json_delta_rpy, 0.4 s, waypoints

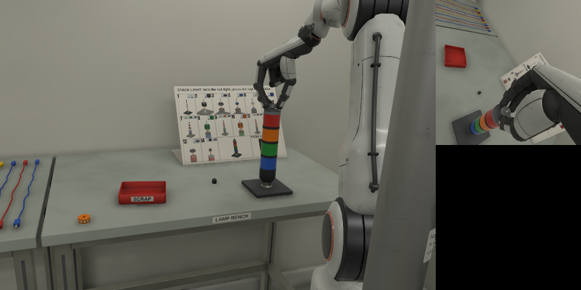R 582 -296 274, 1 -2 -100, 94 34 0, 17, tips 21 49 176, 34 87 178, 9 87 177, -14 60 80, -31 59 73. Camera -215 487 461, 77 -57 -28, -58 -81 4

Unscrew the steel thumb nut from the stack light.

{"arm": {"position": {"x": 0.4, "y": -1.2, "z": -0.2}, "rotation": {"roll": 0.7, "pitch": 0.3, "yaw": 30.1}, "grip": 0.01, "thumb": {"thumb_x": -0.1, "thumb_y": 5.0, "thumb_z": -1.0}, "index": {"index_x": -0.5, "index_y": -3.1, "index_z": -0.5}, "middle": {"middle_x": 0.0, "middle_y": -2.5, "middle_z": -0.5}, "ring": {"ring_x": -0.2, "ring_y": 0.4, "ring_z": -0.4}, "little": {"little_x": 0.6, "little_y": 0.0, "little_z": -0.1}}}
